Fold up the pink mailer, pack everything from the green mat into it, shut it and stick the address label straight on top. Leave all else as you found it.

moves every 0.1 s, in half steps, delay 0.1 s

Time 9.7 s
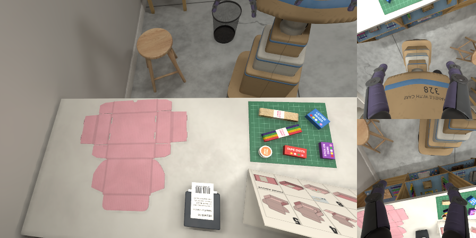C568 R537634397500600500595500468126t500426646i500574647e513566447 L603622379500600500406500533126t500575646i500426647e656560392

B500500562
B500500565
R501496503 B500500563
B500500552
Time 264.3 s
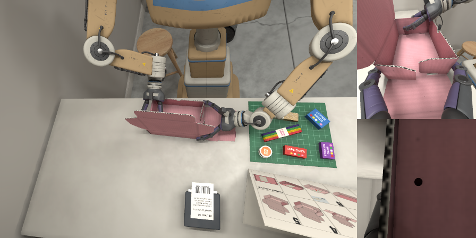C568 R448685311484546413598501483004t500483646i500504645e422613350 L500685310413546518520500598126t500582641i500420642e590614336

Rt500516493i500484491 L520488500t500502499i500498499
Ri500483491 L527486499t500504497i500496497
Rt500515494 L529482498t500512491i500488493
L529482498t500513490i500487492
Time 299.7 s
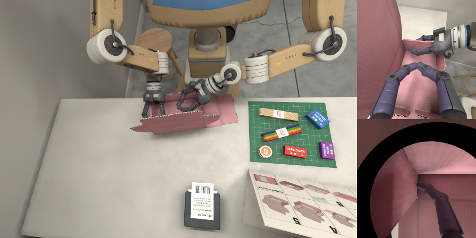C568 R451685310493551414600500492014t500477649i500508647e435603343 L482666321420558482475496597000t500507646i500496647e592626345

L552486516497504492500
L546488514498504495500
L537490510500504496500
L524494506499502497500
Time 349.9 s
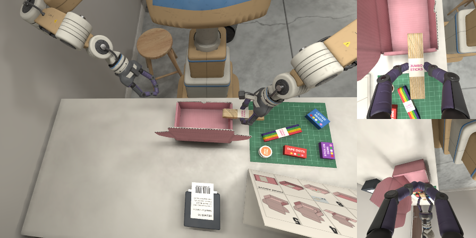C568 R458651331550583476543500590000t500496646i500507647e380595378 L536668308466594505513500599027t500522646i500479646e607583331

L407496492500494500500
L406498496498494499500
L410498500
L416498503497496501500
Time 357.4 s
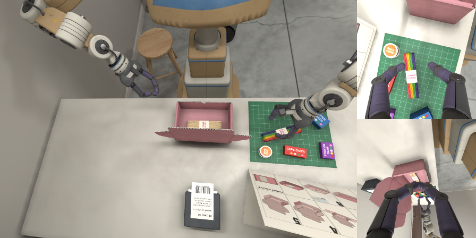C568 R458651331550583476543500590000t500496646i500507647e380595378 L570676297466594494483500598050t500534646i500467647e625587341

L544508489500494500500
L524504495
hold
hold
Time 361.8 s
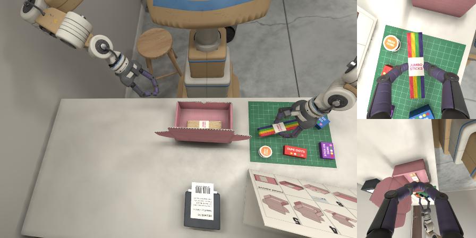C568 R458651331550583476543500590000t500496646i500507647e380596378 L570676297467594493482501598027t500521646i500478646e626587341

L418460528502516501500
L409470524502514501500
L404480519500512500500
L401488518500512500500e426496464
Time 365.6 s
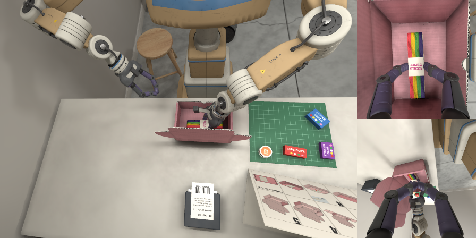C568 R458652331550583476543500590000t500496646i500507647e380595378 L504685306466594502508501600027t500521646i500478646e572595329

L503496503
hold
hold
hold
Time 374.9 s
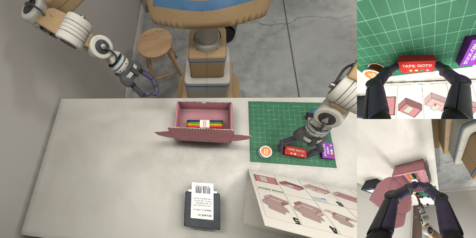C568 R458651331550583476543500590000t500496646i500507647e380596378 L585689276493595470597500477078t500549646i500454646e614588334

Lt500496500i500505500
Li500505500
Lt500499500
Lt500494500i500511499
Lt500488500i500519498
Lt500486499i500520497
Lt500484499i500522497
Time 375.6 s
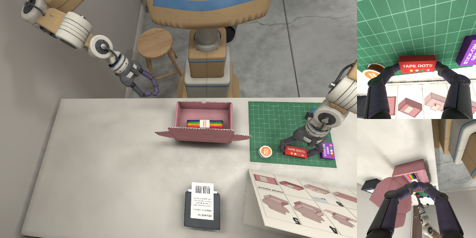C568 R458651331550583476543500590000t500496646i500507647e380596378 L585689276493595470597500477070t500546646i500460646e614588334

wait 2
L496478505i500522496
L490458509
L478446515
L466446522500498500500
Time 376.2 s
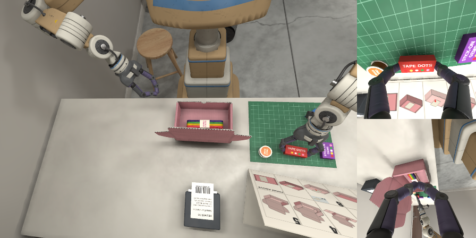C568 R458651331550583476543500590000t500496646i500507647e380596378 L584686277493595470597500477069t500545646i500460646e615586335

L453448532500494500500e492466494
L443454541500494500500
L436460546502494501500
L430468550502494501500
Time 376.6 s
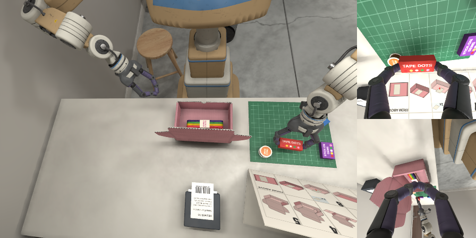C568 R458651331550583476543500590000t500496646i500507647e380596378 L576676282494595469598500480069t500545646i500460646e615579334

L427472547502492501500
L425474542500492500500
L421480535500494500500e436490476
L418488532500494500500
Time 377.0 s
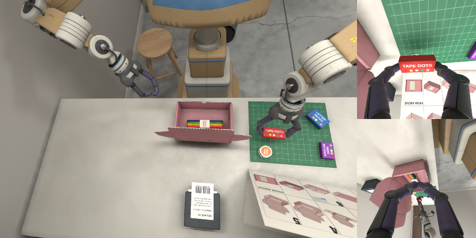C568 R458652331550583476543500590000t500496646i500507647e380596378 L561670291495595469599500485069t500545646i500460646e609576331

L417492529501492498500
L413492530502492501500
L410494526502494501500
L411498518500494500500
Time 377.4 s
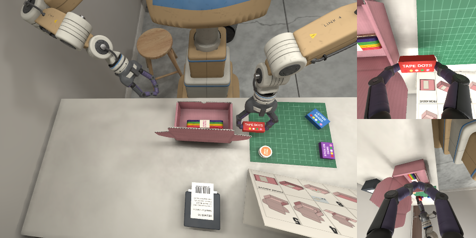C568 R458652331550583476543500590000t500496646i500507647e380596378 L544668297497595469599500490069t500545646i500460646e593576327

L410500511e405504498
L413500505
L415502500
L419508495
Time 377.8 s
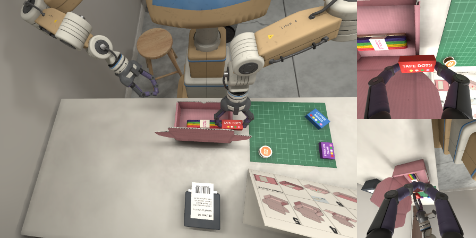C568 R458652331550583476543500590000t500496646i500507647e380596378 L525668299498595469600500493069t500545646i500460646e574577327

L428516495
L443522497
L456528496
L472532494
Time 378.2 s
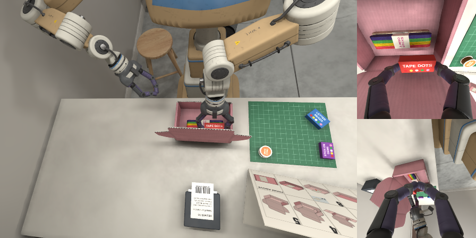C568 R458652331550583476543500590000t500496646i500507647e380596378 L510672298498595469600499493069t500545646i500460646e558581330

L487522494
hold
hold
hold
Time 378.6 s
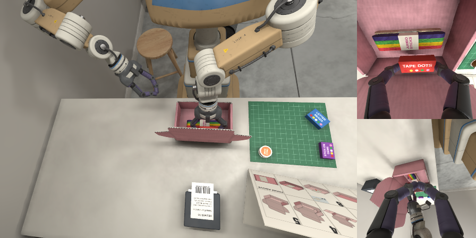C568 R458652331550583476543500590000t500496646i500507647e380596377 L506677297498595469600500492069t500545646i500460646e553585332

hold
hold
L503498503
L505498504
hold
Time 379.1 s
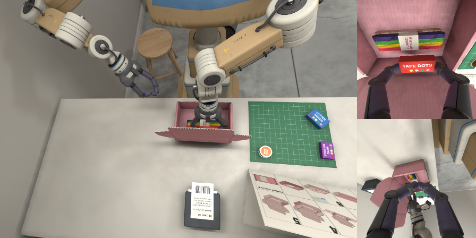C568 R458652331550583476543500590000t500496646i500507647e380596378 L506677297498595469600500492069t500545646i500460646e554585332

hold
hold
L504506502
L504516500
L504532500
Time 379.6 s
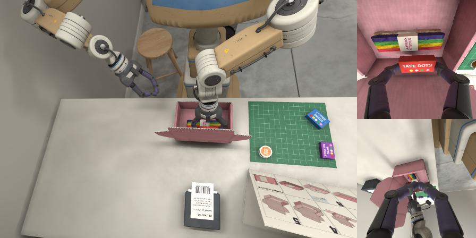C568 R458652331550583476543500590000t500496646i500507647e380596378 L506678297498595469600500493069t500545646i500460646e554586332

L504542500
L504540502
L504526502
hold
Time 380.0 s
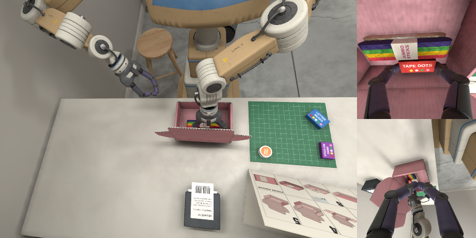C568 R458652331550583476543500590000t500496646i500507647e380596378 L506686297498595469600500492069t500545646i500460646e553591334

L503502503
hold
hold
hold
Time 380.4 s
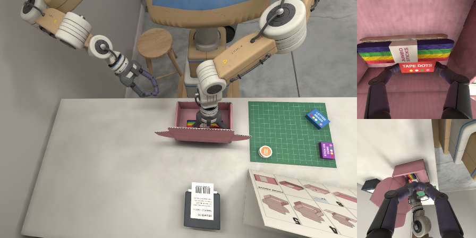C568 R458652331550583476543500590000t500496646i500507647e380596378 L506687297498595469600500492069t500545646i500460646e552592334

L503502503
L504506502
L502508501
L502506501
L501506503
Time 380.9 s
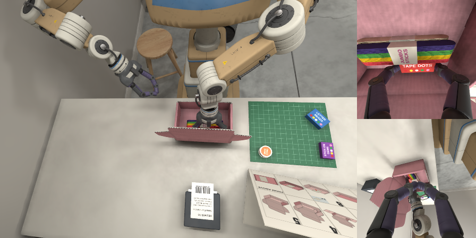C568 R458652331550583476543500590000t500496646i500507647e380596378 L506689296498595469600500492069t500545646i500460646e552594334

hold
L503496503
hold
hold
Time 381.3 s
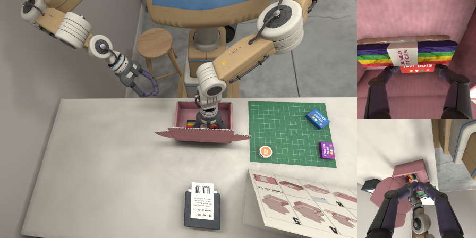C568 R458652331550583476543500590000t500496646i500507647e380596378 L506689296498595469600500492069t500545646i500460646e552594335

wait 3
Lt500491499i500513498
Lt500499500i500502500
Lt500502500i500498500
Lt500504500i500497500
Lt500507500i500491500
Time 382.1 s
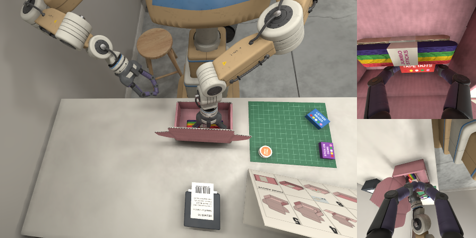C568 R458652331550583476543500590000t500496646i500507647e380596378 L506689296498595469600500492073t500547646i500458646e552594335

Li500491500
Lt500501500i500494500
Li500498500
L503496503
hold
L503488503
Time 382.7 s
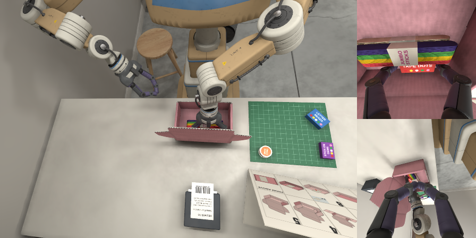C568 R458652331550583476543500590000t500496646i500507647e380596378 L506689297498595469600500492085t500551646i500450647e552594335

L505466504
L508444508
L515434511502500501500
L524434515
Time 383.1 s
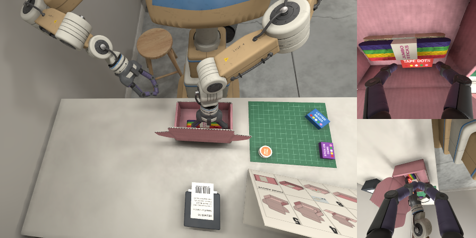C568 R458652331550583476543500590000t500496646i500507647e380596378 L507684297498595469600500492085t500551646i500450647e554590333

L540438518502498501500
L557450518500494500500
L569464517500490500500
L578476512502486501500e565480487
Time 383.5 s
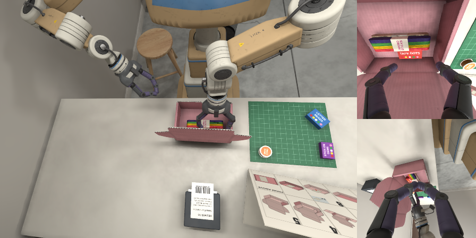C568 R458652331551583476543500590000t500496646i500507647e380596378 L514672300497595469600501494085t500551646i500450647e564582328

L584484502501480503500e568476490
L587492495501476503500e567474492
L592496490500474504500
L590500489502474505500
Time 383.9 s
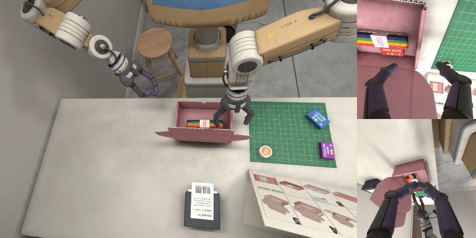C568 R458651330550583476543500590000t500496646i500507647e380596378 L530668300499595468600503507085t500551646i500450647e578577326

L588498488500474504500
L585502489501472503500
L576504485500468500500e541502507
L572506481501464498500
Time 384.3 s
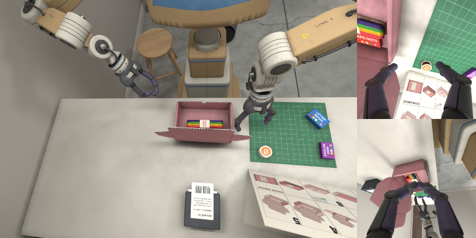C568 R458651331550583476543500590000t500496646i500507647e380596378 L548669298502595469597506525085t500551646i500450647e593577327

L564504482501464498500
L561504485500466500500
L561502485500466500500
L564504484500464500500
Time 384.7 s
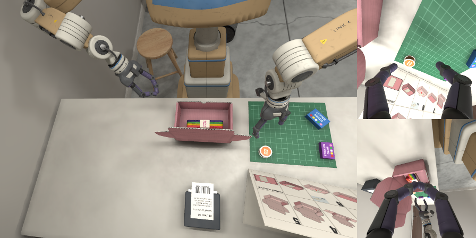C568 R458652330550583476543500590000t500496646i500507647e380595378 L561670293510595471588506548085t500551646i500450647e600578328

L563506481500464500500
L562506479500466500500e512502503
L562506479498466499500
L561504481498466499500
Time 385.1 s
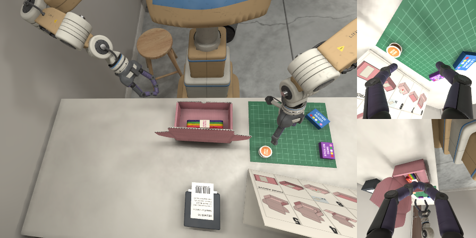C568 R458652331550583476543500590000t500496646i500507647e380596378 L574672289517595475573505568085t500551646i500450647e604579330

L564504482501466498500
L567508481501464498500
L569510478500464500500
L569510478498466499500
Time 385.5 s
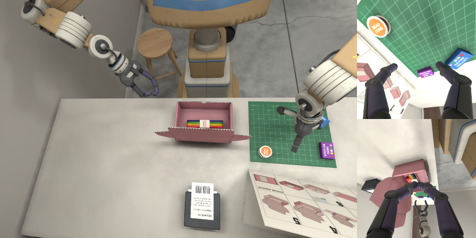C568 R458651331550583476543500590000t500496646i500507647e380596378 L587673285523595480554505584085t500551646i500450647e606581330

L568508479498466499500
L567508481498466499500
L564510482500466500500
L559512484500468500500
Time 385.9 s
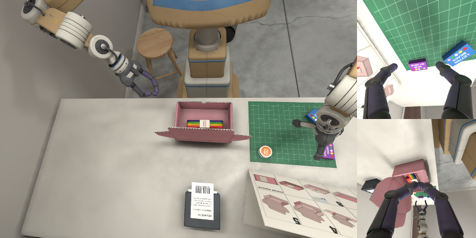C568 R458651331550583476543500590000t500496646i500507647e380596378 L601676280527595486531505595085t500551646i500450647e607584331

L552510486498474499500
L541506492498482499500
L523500497
hold
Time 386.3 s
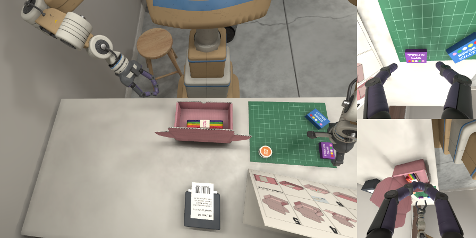C568 R458651331550583476543500590000t500496646i500507647e380596378 L612678276529595492513505599085t500551646i500450647e603587330

hold
hold
hold
L500498504
L499498506
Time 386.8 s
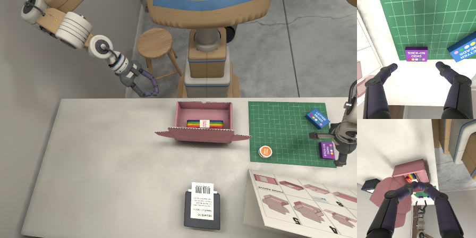C568 R458651331550583476543500590000t500496646i500507647e380596378 L613678276529595491512505599085t500551646i500450647e603588330

hold
hold
hold
L498508504
L498522504501500498500
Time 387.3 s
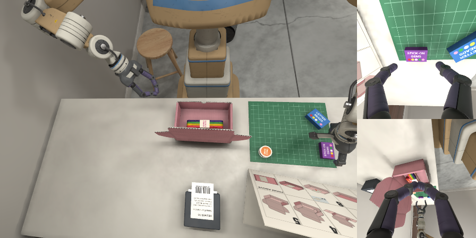C568 R458651331550583476543500590000t500496646i500507647e380596378 L613679276529595491512505599085t500551646i500450647e603588330

L498538504
L500544504
L501540507498500499500
L502528505
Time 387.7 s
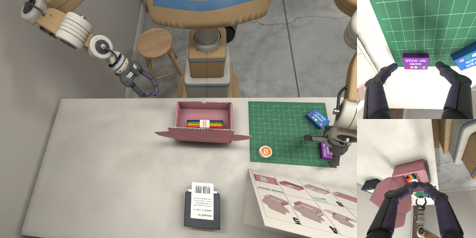C568 R458652331550583476543500590000t500496646i500507647e380596378 L613687276530595492512504599085t500551646i500450647e598593330

L502512505
hold
L500500504
hold
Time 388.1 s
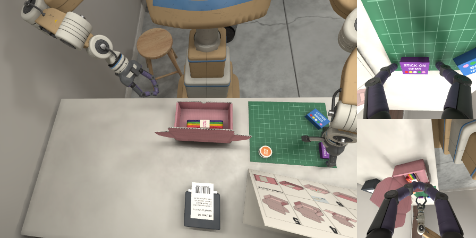C568 R458651331550583476543500590000t500496646i500507647e380596378 L613690277530595492512505599084t500550646i500450647e597596330

hold
Lt500495500i500505500
hold
Li500505500
